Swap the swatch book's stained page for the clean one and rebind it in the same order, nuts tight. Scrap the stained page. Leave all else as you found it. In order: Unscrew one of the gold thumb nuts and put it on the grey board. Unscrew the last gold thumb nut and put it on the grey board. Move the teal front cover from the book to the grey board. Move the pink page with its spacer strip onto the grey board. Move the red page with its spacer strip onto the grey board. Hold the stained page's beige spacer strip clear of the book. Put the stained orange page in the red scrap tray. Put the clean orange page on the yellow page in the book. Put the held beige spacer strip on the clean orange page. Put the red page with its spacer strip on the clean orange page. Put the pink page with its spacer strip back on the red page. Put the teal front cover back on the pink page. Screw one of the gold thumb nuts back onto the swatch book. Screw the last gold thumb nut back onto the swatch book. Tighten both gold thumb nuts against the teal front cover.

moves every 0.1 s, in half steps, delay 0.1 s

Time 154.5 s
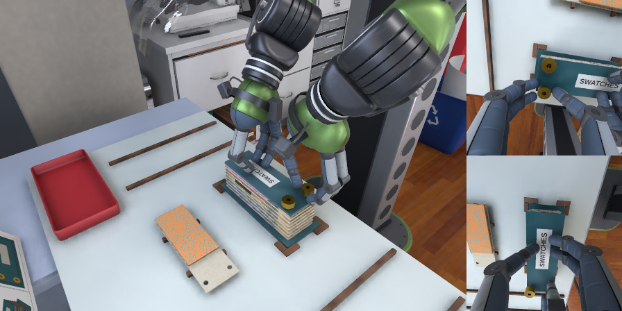C537 R510585365500600500569500572014t500484644i512515645m488515645e534495457 L530585347499600500443499582022t500521645i512482646m488481646e597501394

L500498503500606497500
L500498503501574499500t500501500
L501498501501538499500
L501498501
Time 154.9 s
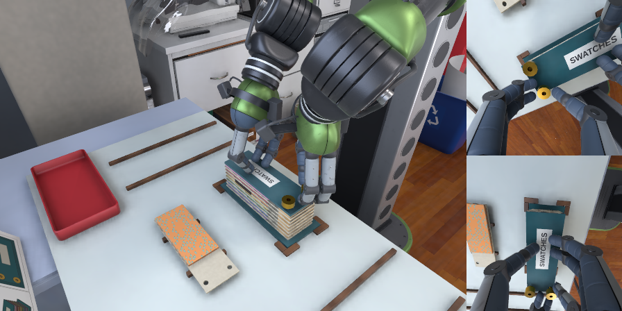C537 R510585365500600500569500572014t500484644i512515645m488515645e534495457 L529584348499600501496499600023t500521645i512480646m488480646e589499387

hold
hold
Lt500496500i500503500m500504500
Lt500495500i500504500m500505500
hold
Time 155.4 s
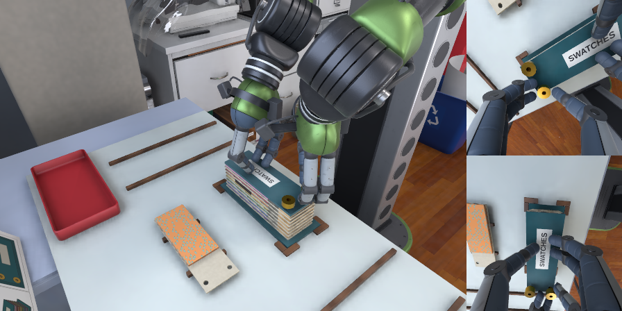C537 R510585365500600500569500572014t500484644i512515645m488515645e534495457 L530584348500600501498499600021t500520645i512481646m488482647e589499386

Lt500495500i500504500m500505500
Lt500501500i500504500m500505500
Lt500501500i500504500m500505500
Li500504501m500500499
Li500504501m500499500
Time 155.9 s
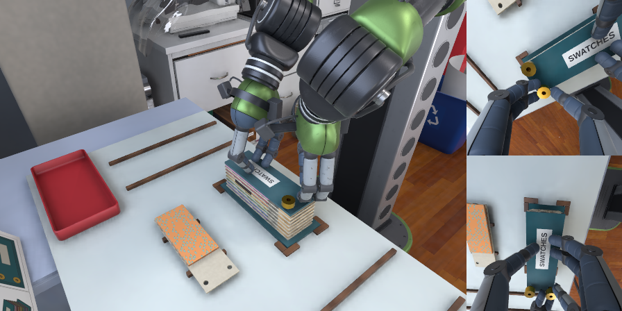C537 R510585365500600500569500572014t500484644i512515645m488515645e534495457 L530584347500600501498499600014t500518646i512487646m488487647e589499386

L500500503500494500500i500505500
L500500503499462499500t500496499i500502499m500504499
L501500501499424499500t500493497i500504497m500506498
L501498501500398500500t500495498i500502498m500505498
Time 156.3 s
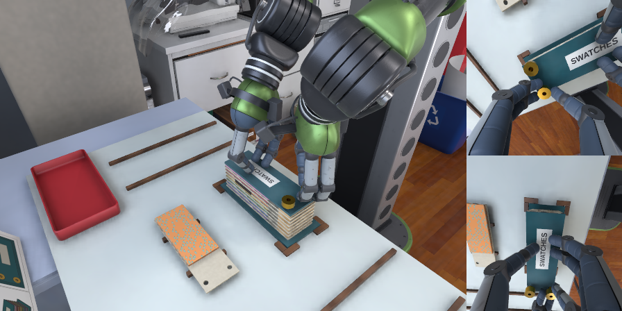C537 R510585365500600500569500572014t500484644i512515645m488515645e534495457 L529584347500600501486499599013t500518646i512489647m488487647e589499386

L501498501499388501500t500495499i500503499
L501498501499386501500t500495499i500503499m500504499
L500498503499386501500t500493498i500504499m500505499
L500498503499388501500t500492497i500505498m500506498
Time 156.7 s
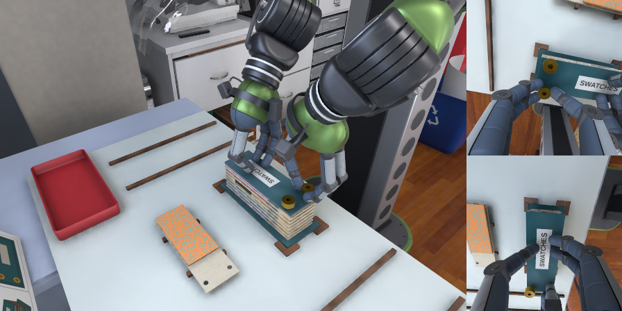C537 R510585365500600500569500572014t500484644i512515645m488515645e534495457 L530584347500600501427500568011t500517645i512490646m488488646e597501394

L500498503499388501500t500492497
L503498503499386501500i500506497m500507497
L503498503499392501500t500492497
L501496504499426501500
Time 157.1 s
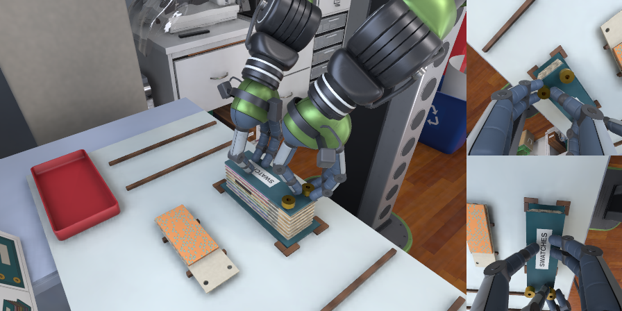C537 R510585365500600500569500572014t500484644i512515645m488515645e534495457 L530584347501600501400500505010t500516645i512490646m488488646e605501402

L500494503497464503500i500505498
hold
L500496503499498501500
hold
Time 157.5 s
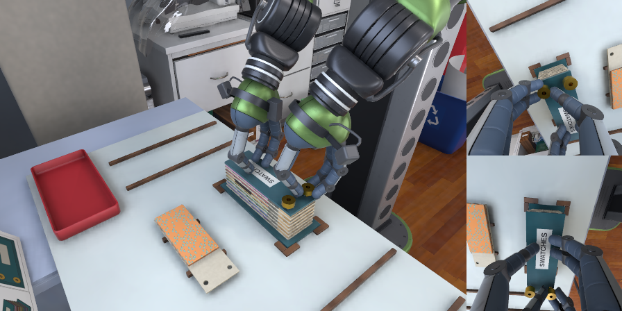C537 R510585365500600500569500572014t500484644i512515645m488515645e534495457 L530584347499600500402499481010t500516645i512490646m488488646e609501405

hold
Lt500494497i500504498m500505498
L500498503500506500500t500498499i500501499m500502499
L501500501499538499500t500502501i500498501m500498501
L501500501499576499500t500504501i500497501m500496501
L501500501500602500500t500505500i500496500m500495500
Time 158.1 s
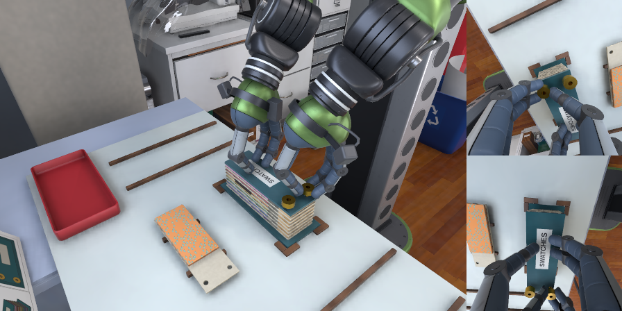C537 R510585365500600500569500572014t500484644i512515645m488515645e534495457 L530584347499600500401499487009t500516645i512490646m488489646e608501405

L499498501501612501500t500505500i500495500m500494500
L499498501501612501500
L499498501501614501500t500501500i500495500m500496500
L500498500501614499500t500499500i500496500m500497500
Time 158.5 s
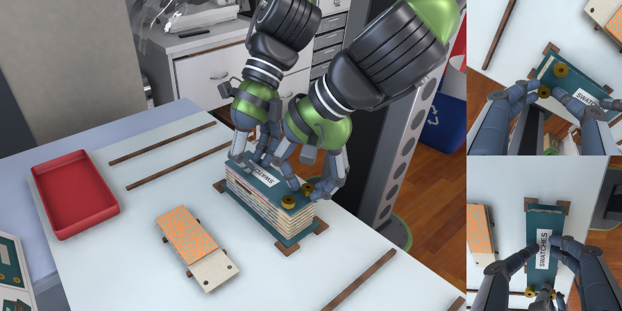C537 R510585365500600500569500572014t500484644i512515645m488515645e534495457 L530584347499600500413500550020t500521645i512485646m488483646e602501399

L500498500501614499500t500499500
L501498501500612497500i500498500
L500498503501606499500
L500498503501574499500
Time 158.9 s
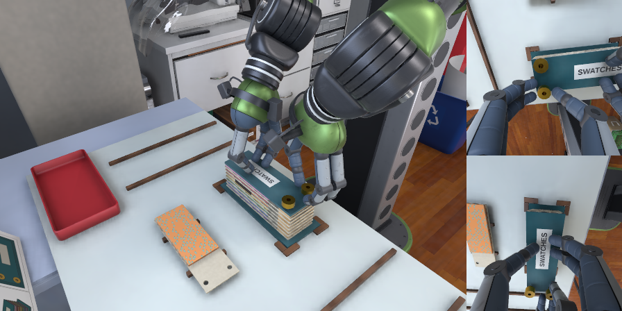C537 R510585365500600500569500572014t500484644i512515645m488515645e534495457 L530584347499600500466500594023t500521645i512481646m488481646e593500390

hold
hold
hold
hold
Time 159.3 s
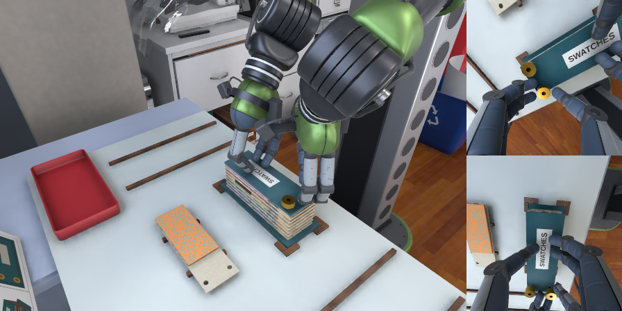C537 R510585365500600500569500572014t500484644i512515645m488515645e534495457 L530584348500600501498499600023t500521645i512480646m488481646e589499386

Lt500496500i500504500m500504500
hold
Lt500496500i500504500
Lt500496500i500504500m500504500
Lt500501500i500504500m500504500
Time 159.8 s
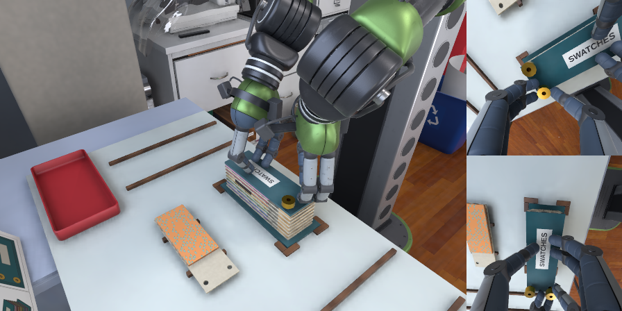C537 R510585365500600500569500572014t500484644i512515645m488515645e534495457 L530584348500600501498499600016t500518645i512484646m488484646e589499386

Li500504500m500504500
Li500504500m500499500
Li500504500
L501498501500480500500i500502500
L501500501500444500500t500497499i500502499m500503499
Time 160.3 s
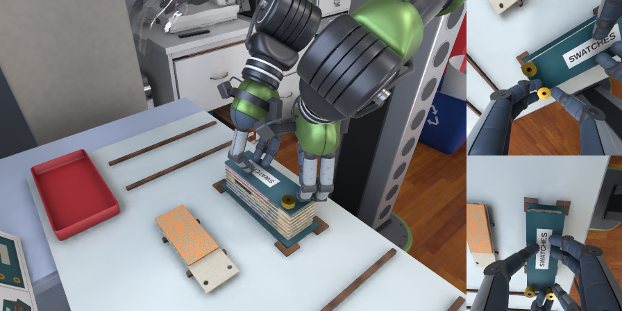C537 R510585365500600500569500572014t500484644i512515645m488515645e534495457 L530584347500600501498499600015t500519645i512488647m488485646e589499386

L503500503499410499500t500494498i500503498m500506498
L503500503500392500500t500496499i500502499m500504499
L503498503500388500500t500496498i500502499m500503499
L503498503500386500500t500495499i500503499
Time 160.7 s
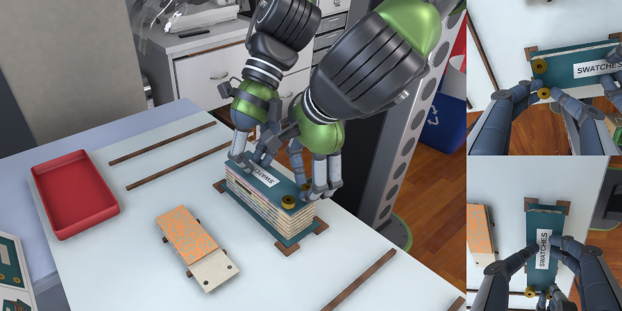C537 R510585365500600500569500572014t500484644i512515645m488515645e534495457 L530584347500600501455500589011t500517645i512490646m488487646e594500391

L501498504499386501500t500494498i500504499m500504499
L501498504499386501500t500493498i500504498m500505499
L501498504499388501500i500505498
L503498503499388501500t500493497i500506497m500506498
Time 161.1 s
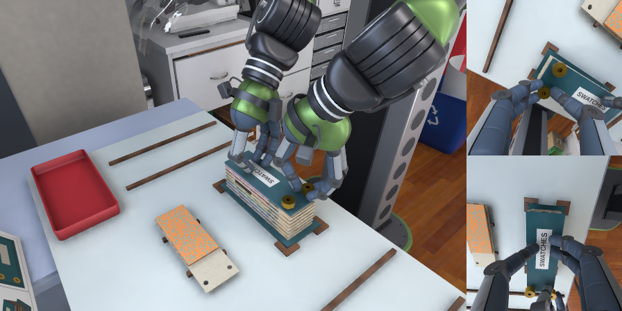C537 R510585365500600500569500572014t500484644i512515645m488515645e534495457 L530584347500600501408500539011t500516645i512490646m488488646e603501400

L500498503499408501500i500506498
L500496503497444503500t500492497
L500494503
hold
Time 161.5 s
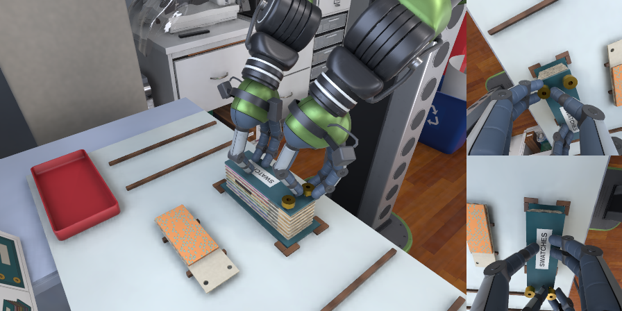C537 R510585365500600500569500572014t500484644i512515645m488515645e534495457 L530584347500600501401500483010t500516644i512490646m488488646e608501405

hold
L500496503500500500500
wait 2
L500498503t500496499i500503499m500503499
L500500503500506500500t500501500i500501500m500501500
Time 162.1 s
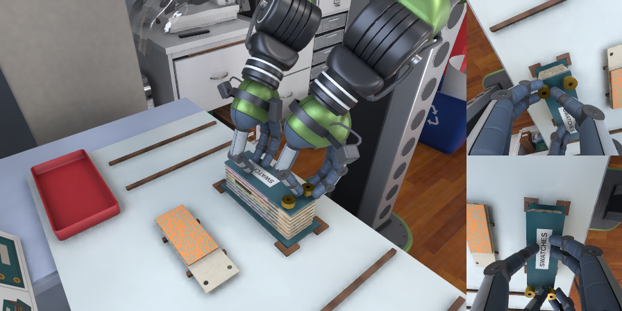C537 R510585365500600500569500572014t500484644i512515645m488516645e534495457 L530584347499600500402499481010t500516644i512490646m488488646e609501405

L500500503500538500500t500502500i500498500m500498500
L500500503500576500500t500503500i500497500m500497500
L500500503500602500500t500503500i500496500m500496500
L499498501500612500500
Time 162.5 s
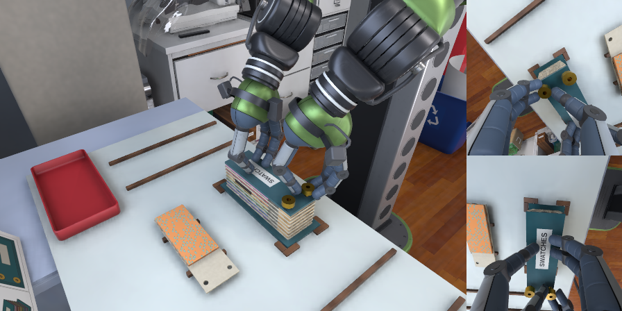C537 R510585365500600500569500572014t500484644i512515645m488515645e534495457 L530584348500600500400500509015t500519645i512487646m488486646e607501404

L500498500500612500500m500498500
L500498500501614501500t500498500
L500498500503614500500i500498500m500497500
L500498500501614499500t500499500i500495500m500497500
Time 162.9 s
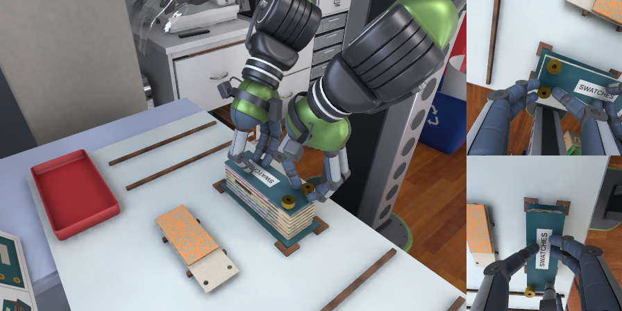C537 R510585365500600500569500572014t500484644i512515645m488515645e534495457 L530584347499600500429500571018t500520645i512485646m488484646e600501396

L501498501501612499500t500501500m500497500
L501498501501606499500
L501498501501574499500
hold
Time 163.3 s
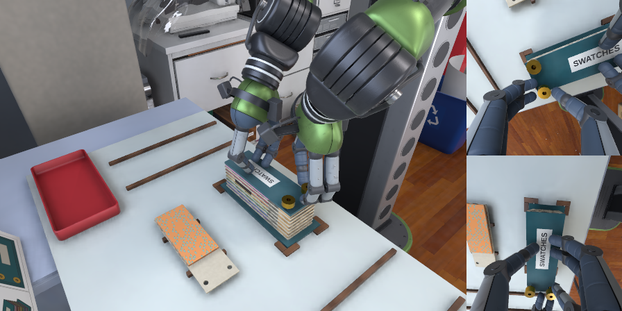C537 R510585365500600500569500572014t500484644i512515645m488516645e534495457 L530584347499600501489499599022t500520645i512481647m488481646e591500388

hold
hold
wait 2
Lt500497500i500505500m500504500
hold
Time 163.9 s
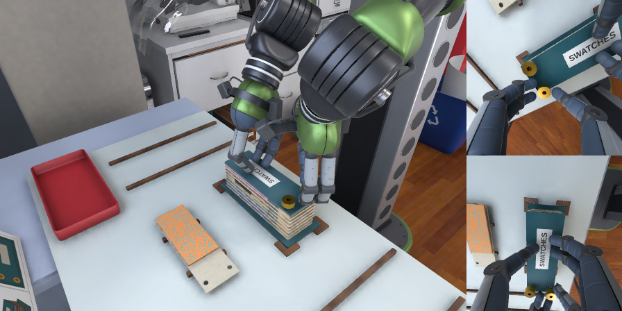C537 R510585365500600500569500572014t500484644i512515645m488516645e534495457 L530584347500600501498499600023t500520645i512480647m488481646e589499386

Lt500497500i500505500m500504500
Lt500499501i500505500m500504501
Lt500502500i500505500m500504500
Li500505500m500505500
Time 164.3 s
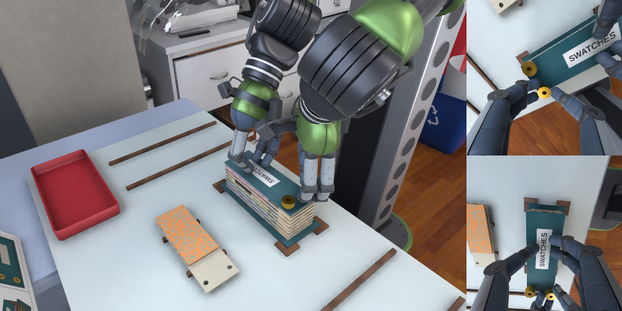C537 R510585365500600500569500572015t500484644i512515645m488516645e534495457 L530584347500600501498499600016t500518645i512486647m488485647e589499386

Lt500501500i500505500m500506500
Li500500499
Lt500499500i500502499m500501499
Lt500495498i500505498m500503498
L501498504500484500500t500494498i500506498m500504497
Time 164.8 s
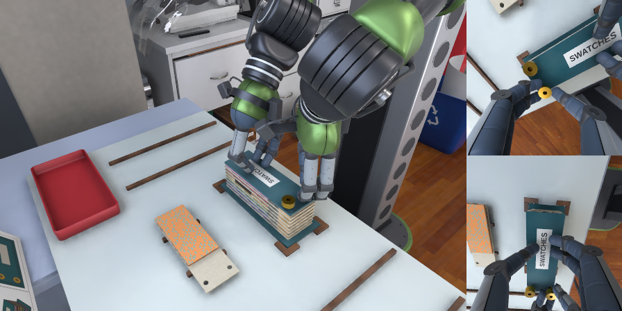C537 R510585365500600500569500572015t500484644i512515645m488516645e534495457 L530584347500600501498499600013t500519645i512489647m488489647e589499386

L500498503500448500500m500504498
L500498503500412500500m500505498
L500498503500394500500i500506498
L500498503500388500500t500495498
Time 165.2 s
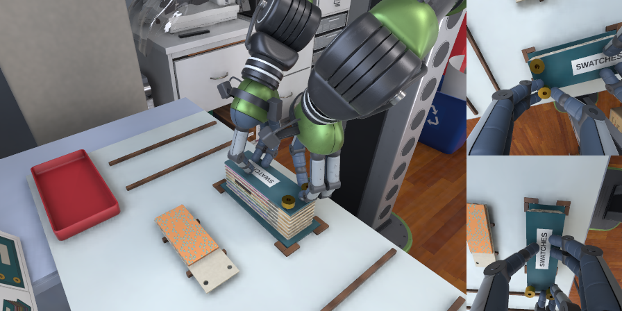C537 R510585365500600500569500572015t500484644i512515645m488516645e534495457 L530584347500600501464499593008t500516644i512492646m488491646e592500389

Rt500498501i500502501 L501498501499386501500t500495498m500505498
L500498503499386501500t500494498i500504498m500506498
L500498503499386501500
L500498503499388501500i500505498
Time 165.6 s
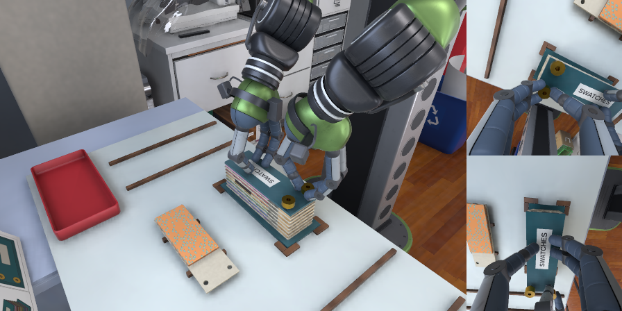C537 R510585365500600500569500572015t500484644i512515645m488516645e534495457 L530584347500600501412500548006t500515644i512493645m488491646e600501397

L501498501499388501500
L500498503499404501500
L499496501499440501500t500494498m500506498
L499494501
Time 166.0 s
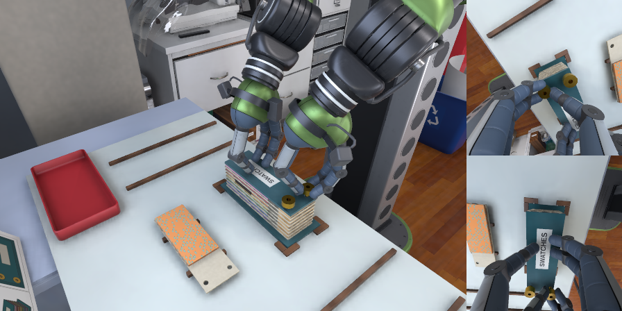C537 R510585365500600500569500572015t500484644i512515645m488516645e534495457 L530584347500600501401500487006t500515644i512493645m488491646e607501404

hold
L499496501497500500500
hold
hold
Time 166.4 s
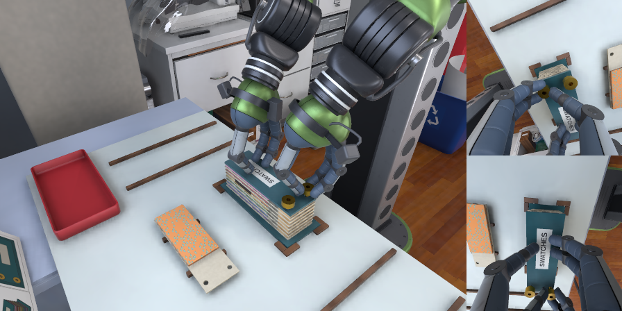C537 R510585365500600500569500572015t500484644i512515645m488516645e534495457 L530584347500600501402500481006t500515644i512493646m488491646e609501405

hold
L500498503t500496499i500504499m500506498
L501500501500506500500t500498499i500502499m500502499
L501500501500538500500t500501500i500499500m500499500
L501500501500576500500t500502500i500498500m500498500
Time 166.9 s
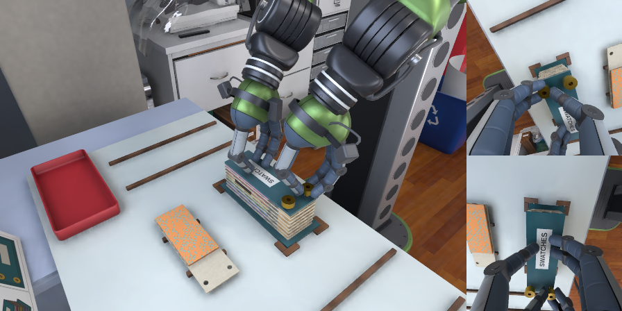C537 R510585365500600500569500572015t500484644i512515645m488516645e534495457 L530584347500600500401500483007t500515644i512492646m488491646e609501405

L499500501500602500500t500503500i500497500m500496500
L499498501501612501500t500504500i500496500m500495500
L499498501501614501500t500506500i500490500m500490500
L499498501501614501500t500506501i500489500m500490500
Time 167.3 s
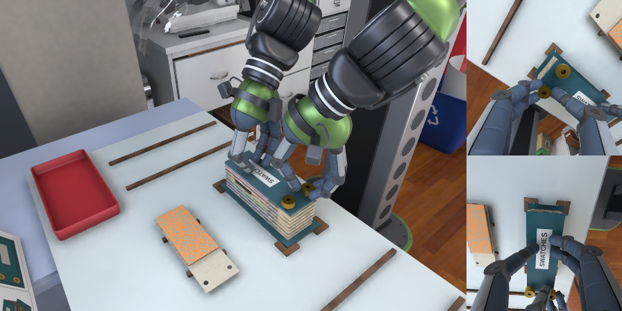C537 R510585365500600500569500572015t500484644i512515645m488516646e534495457 L530584347500600500409500542015t500520644i512488646m488486646e603501400

L501500501500612500500t500502501i500493500m500494500
L501500501501612499500t500498501
L501498501501614499500m500501500
L500498503501608499500
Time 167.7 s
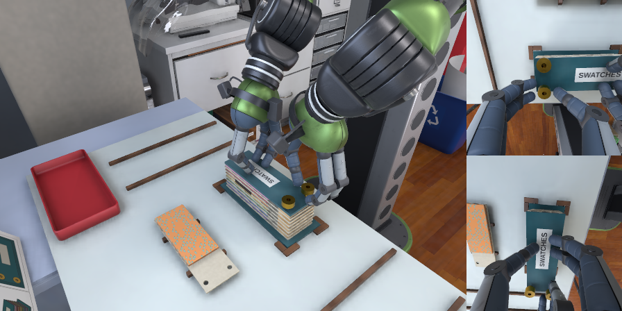C537 R510585365500600500569500572015t500484644i512515646m488516646e534495457 L530584347499600500458500591026t500522645i512480646m488479646e595501392

L500498503500574497500
L501498504500536497500
L501498501
hold
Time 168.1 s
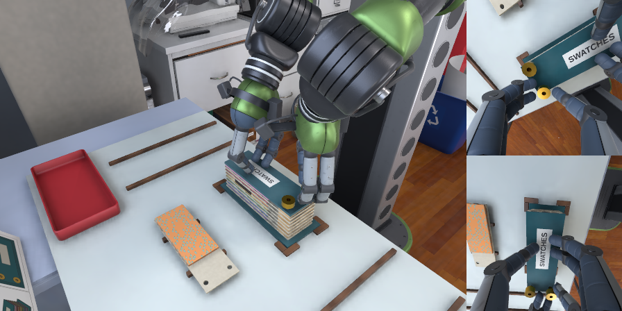C537 R510585365500600500569500572015t500484644i512515646m488516646e534495457 L530584348500600501498499600024t500521646i512480646m488480646e589499386

hold
Lt500496500i500503500m500503500
L501500501500500500500t500495500i500504500m500504500
Lt500495500
Li500504500m500504500
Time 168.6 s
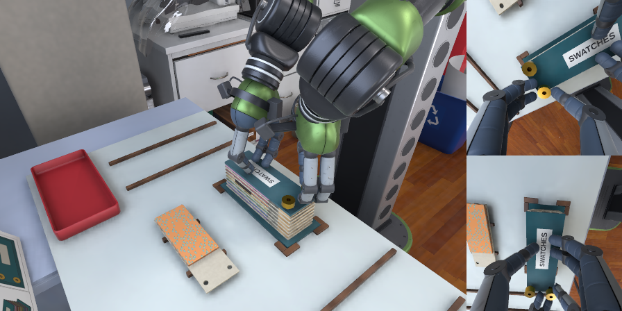C537 R510585365500600500569500572015t500484644i512515646m488516646e534495457 L530584347500600501498499600019t500518646i512482646m488482646e589499386

Lt500500499i500504501m500504501
Li500504500m500504500
Li500505500m500505500
Li500505500m500505500
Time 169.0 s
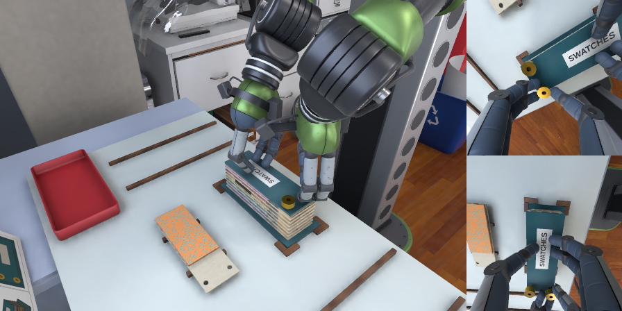C537 R510585365500600500569500572015t500484644i512515646m488516646e534495457 L530584347500600501498499600014t500518645i512487647m488487647e589499386

Lt500501500i500505500m500501500
L500498503t500498499i500501499m500501499
L500498503500494500500t500494498i500503498m500504498
L500498503500462500500t500491497i500505497m500506497
L500498503500424500500t500494498i500504498m500505498
L500498503500398500500i500504498
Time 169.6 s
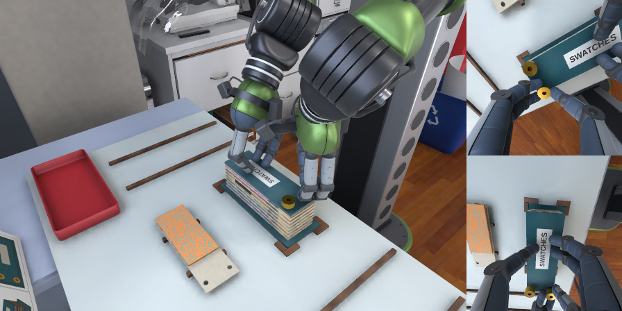C537 R510585365500600500569500572015t500484644i512515646m488516646e534495457 L530584347500600501491499600011t500517645i512489646m488489646e589499387

L500498503500390500500
L501498501500388500500m500505498
L501498501499388501500t500494498i500505498m500506498
L500498503499386501500t500493498i500506498m500507498
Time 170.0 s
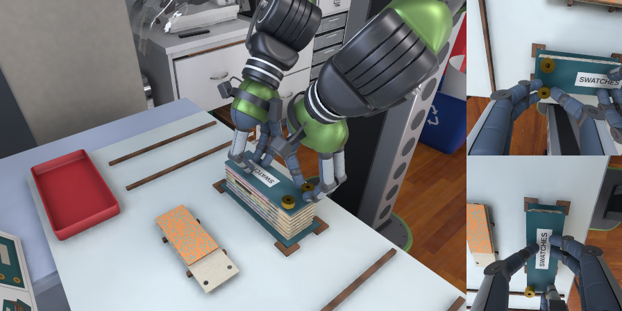C537 R510585365500600500569500572015t500484644i512515646m488516646e534495457 L530584347501600501433500574011t500517644i512489646m488489646e597501394

L500498503499388501500t500492497m500507497
L501498501499388501500
L501498501499394501500
L500496503499426501500
